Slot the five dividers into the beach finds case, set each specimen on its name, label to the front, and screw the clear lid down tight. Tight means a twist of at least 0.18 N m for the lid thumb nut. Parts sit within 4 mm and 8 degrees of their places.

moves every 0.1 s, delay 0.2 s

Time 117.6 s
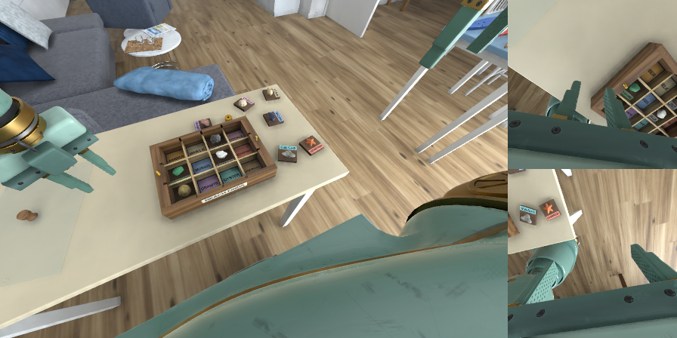C560 R589539326500600501592499540110e623490262 L424574281500600501556499583036e378510224

L455491449499486500500
L457492448499486501500
L459492447499486501500
L462492448498486501500
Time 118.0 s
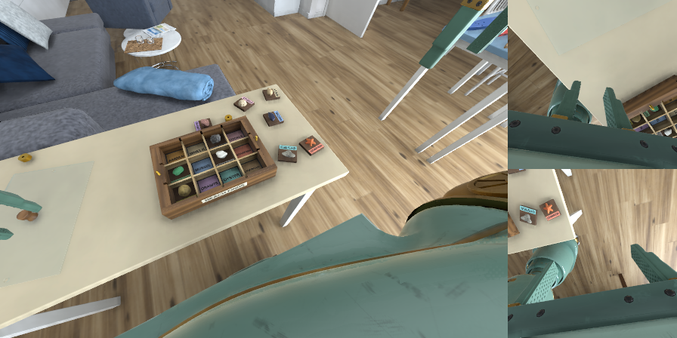C560 R589539326500600501592499540110e623490262 L405570260501600502538498593036e373521194

L468493454498488500500
Re500500499 L475495463498490500500e511529469
L480496471498492501500e510517476
L485497478498494501500e508508482
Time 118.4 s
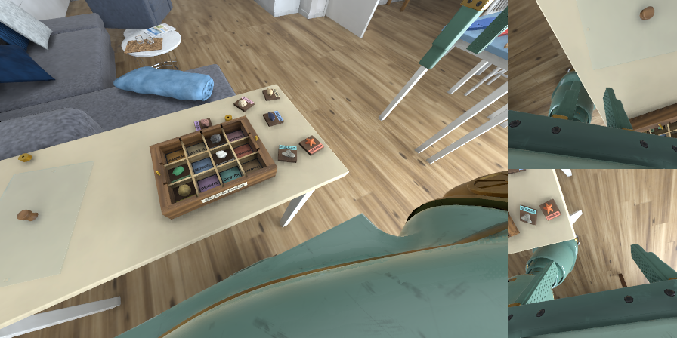C560 R589539326501600501592499540110e623490262 L391567241501600502521498598036e377539174

L492498488
L497500495
L499500499
hold
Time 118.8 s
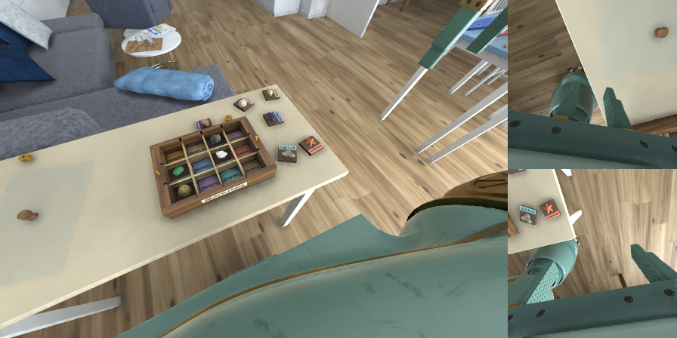C560 R588539326501600501592499540110e623490262 L387566235501600501516499599036e379541169

hold
R501501499
R503506499499502502500e505509500
R505512498499504504500e511518500
R506519497498505505500e516526502
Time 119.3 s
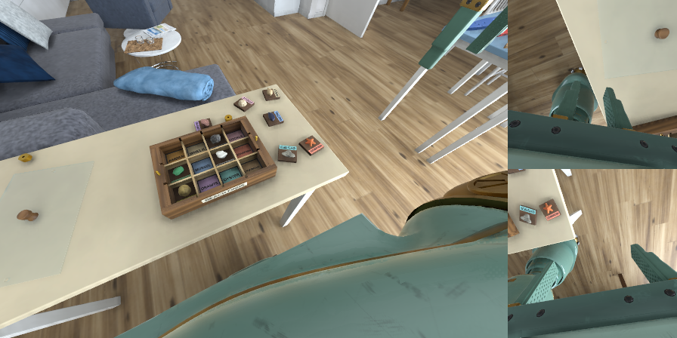C560 R589540326500600501592499539110e624491262 L387566235501600500516500599036e379541169

R505526497497505506500e518533505
R499532498496504507500e519540509
R491536499495503508500e516545515
R483538501495501507500e512549522
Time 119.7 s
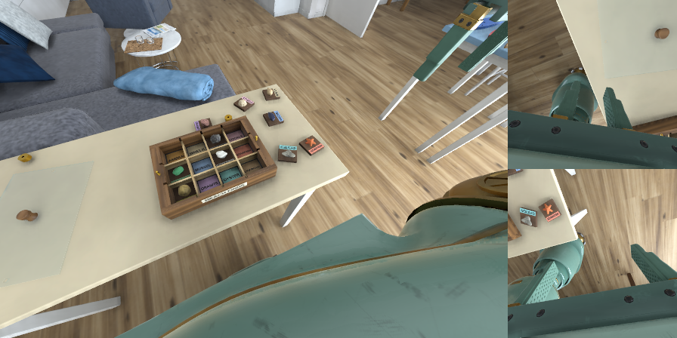C560 R591549325492600498594509532110e631505264 L387566235501600500516500599036e379541169

R474537502495498505500e506551530
R465533504496496503500e498546537
R458528505498494501500e491540542
R454521506500491499500e484531544
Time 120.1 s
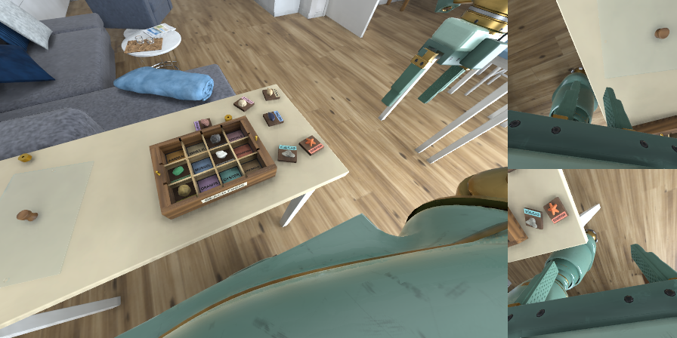C560 R582565326482598490593520531110e634525276 L387566235501600500516500599036e379541169

R454514505502490496500e479522546
R457509504504490494500e476514543
R461504504506491494500e473504539
R467500504507492494500e477497531
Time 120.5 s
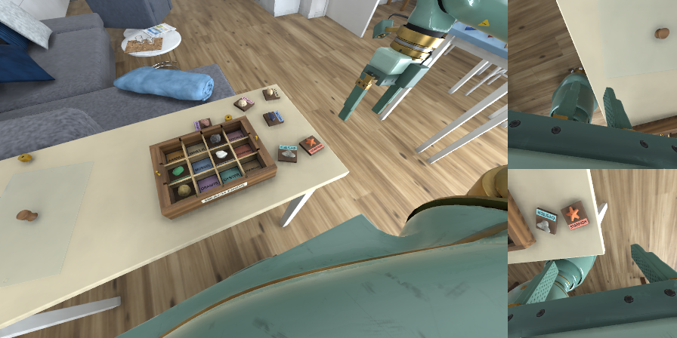C560 R563574328487598488589517542110e625536295 L387567235500600500516500599036e379541169

R474498504508493494500e479493525
R481497502507495495500e482494519
R488497501505497496500e488493512
R494498501502498498500e494496506
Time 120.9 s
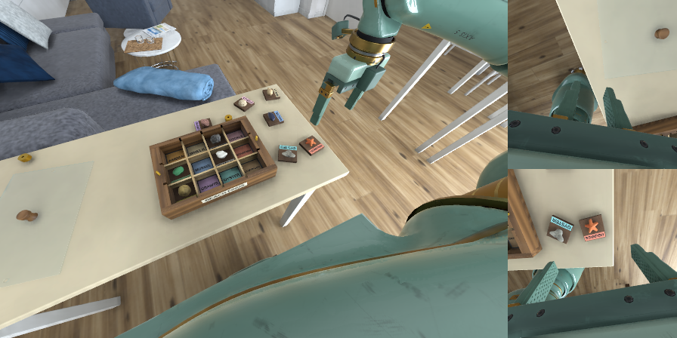C560 R550574330497600497585504553110e616534306 L387566235501600500516500599036e379541169

R498499500
hold
hold
R500514499
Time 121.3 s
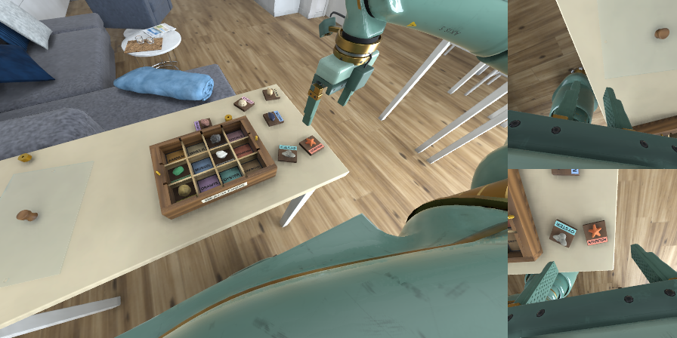C560 R547574330500600500584500555110e614533308 L387566235500600500516500599036e379541169

R500528499500500500460
R500536500500500500460
R500535500501500501460
R500530499
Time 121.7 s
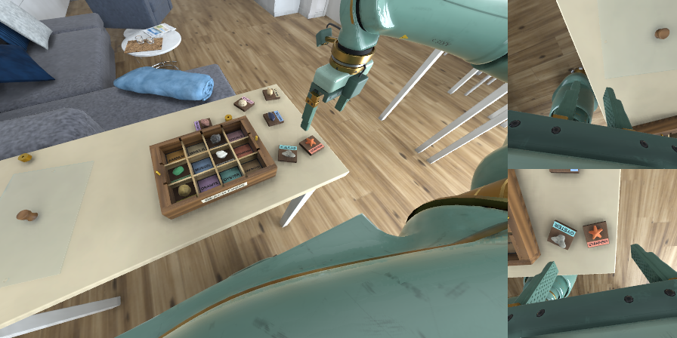C560 R547582330500600500583500555110e615536307 L387566235501600500516500599036e379541169

R500523499500500501460
R500513500500500500468
hold
hold
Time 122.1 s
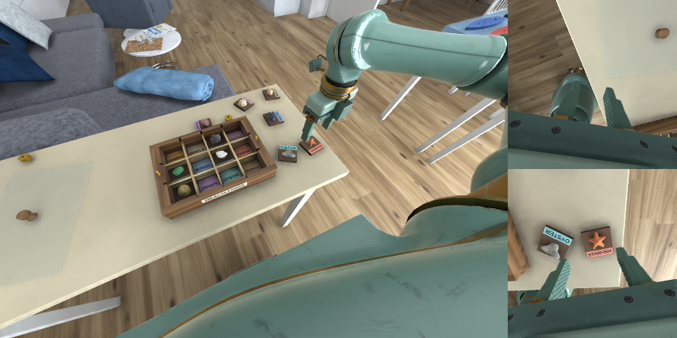C560 R547594330500600500583500555055e615540307 L387566235501600500516500599036e379541169

hold
hold
hold
R503509505500501500500
R505519510500502501500
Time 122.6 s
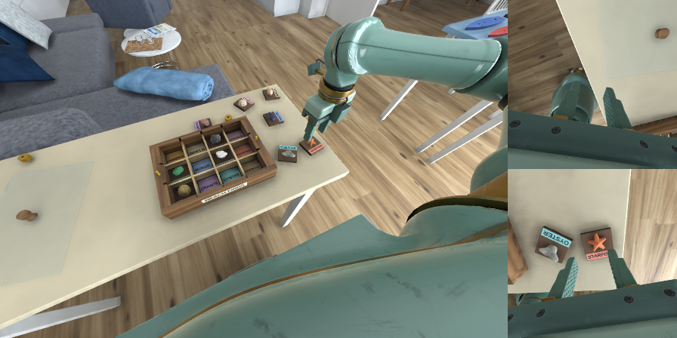C560 R547594330500600500584500555046e615540307 L387566235501600500516500599036e379541169

R504523508
R501519502
R500514499
R500510499
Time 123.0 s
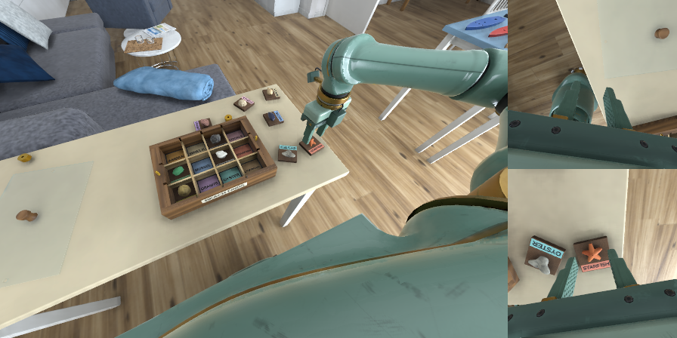C560 R549602333500600500584500554046e616543306 L387566235501600500516500599036e379541169

R500506500
hold
hold
hold
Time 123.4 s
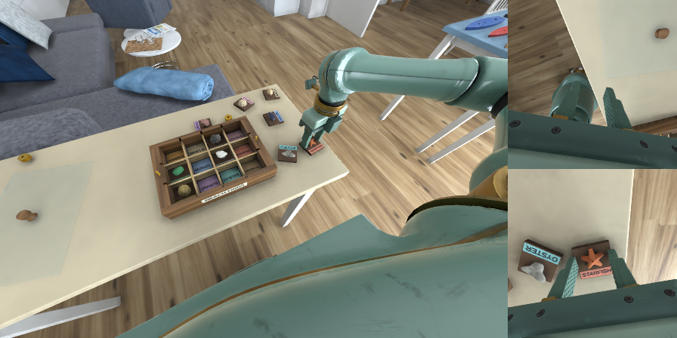C560 R549605333500600500584500554046e616544306 L387566235501600500516500599036e379541169

hold
R500499500500500500460
R500500500500500500460
R500500499500500500460
R500500499500500500490
R501499499500500500490
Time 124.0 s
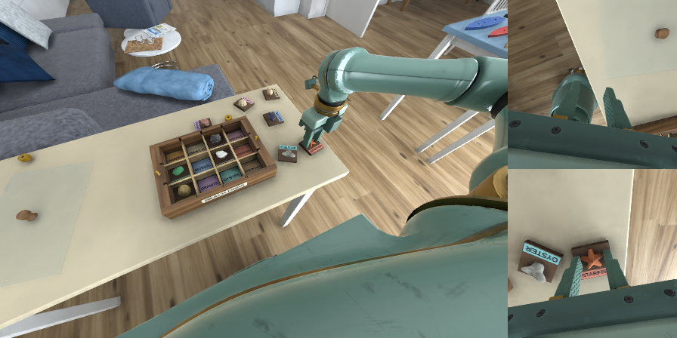C560 R549605333500600500584500554033e616544306 L387566235501600500516500599036e379541169

R501495500500500500490
R500489500
R500481500
R500477499
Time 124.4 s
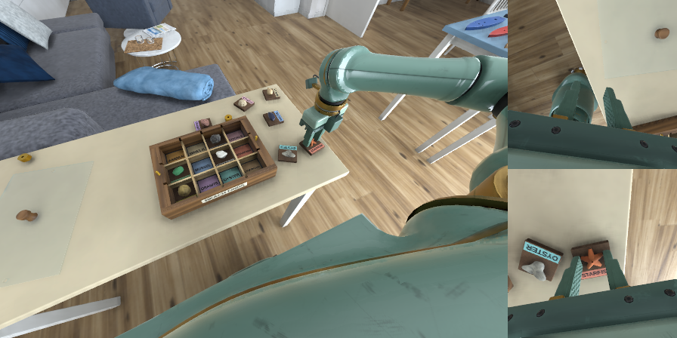C560 R549603333500600500584500554033e616543306 L387566235501600500516500599036e379541169

R501483500
hold
hold
hold
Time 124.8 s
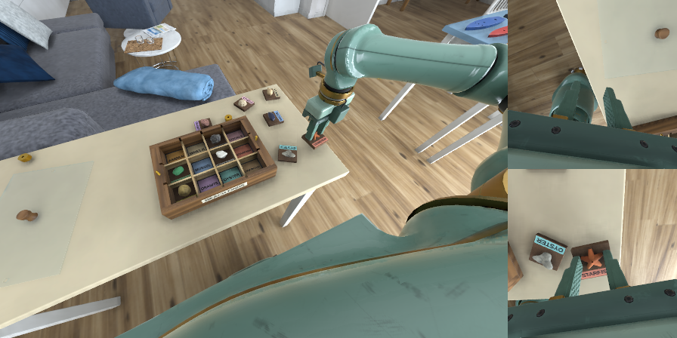C560 R549597333499600500584500554033e616541306 L387566235501600500516500599036e379541169

R495486498500501500500
R487472497500502499500
R471469495500503499500
R455475492500504500500
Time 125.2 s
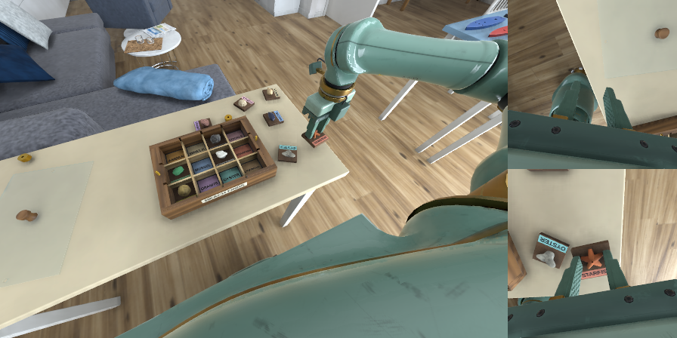C560 R546591333500600500585500552033e614540308 L387566235500600500516500599036e379541169

R444484490500504500500
R439491489500504500500
R438497489500504500500
R441500489501504501500
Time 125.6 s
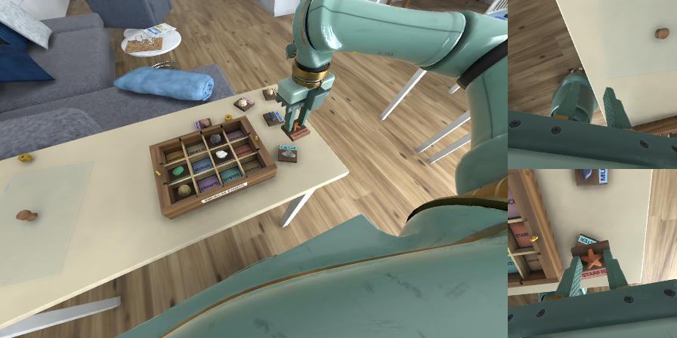C560 R524584329501600500588500547033e595536321 L387566235500600500516500599036e379541169

R450502491501503501500
R460504493500502501500
R471507495500502501500
R479508496
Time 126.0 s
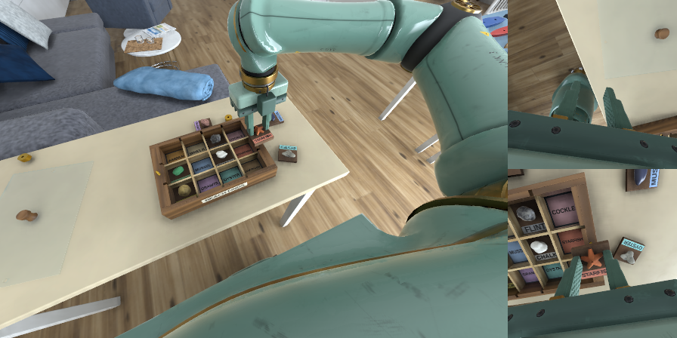C560 R503585326501600500590499543033e574534328 L387566235500600500516500599036e379541169

R489505498
R497502499
hold
hold
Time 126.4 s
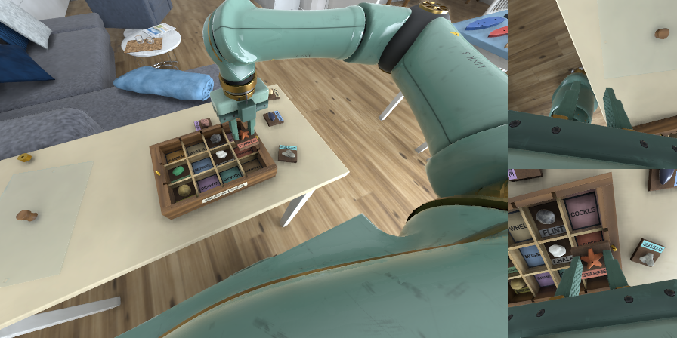C560 R497587325500600500591500542033e568535329 L387566235501600500516500599036e379541169

hold
hold
R496508501502501506500
R492516503503502510500
R494519502502501508500
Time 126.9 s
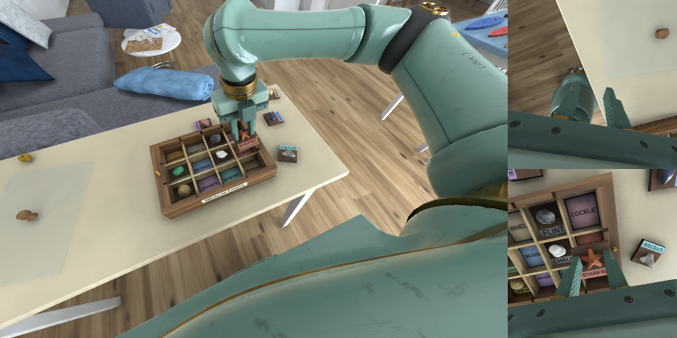C560 R496588325497600502591502542033e570537329 L387566235501600500516500599036e379541169

R498518500
R503511498
R506505498500501499500
R504504499498501495500
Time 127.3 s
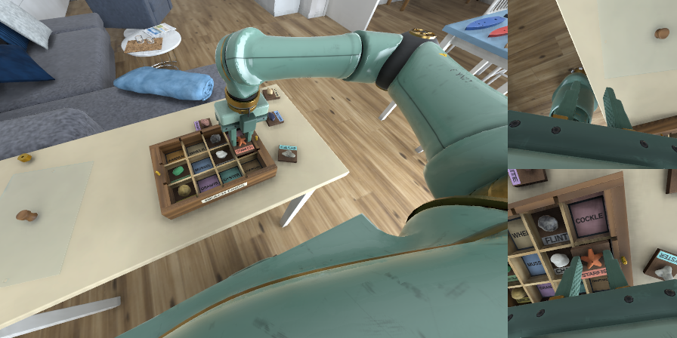C560 R495595325491600503591507541033e572544328 L387566235501600500516500599036e379541169

R500507500497500491500
R499512500497500492500
R498513500
R499511500
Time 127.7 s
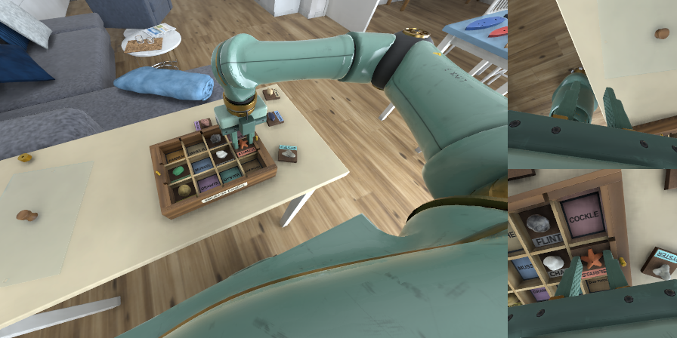C560 R496599325500600500592500540033e568543329 L387566235501600500516500599036e379541169

R500509500
hold
hold
R500500500
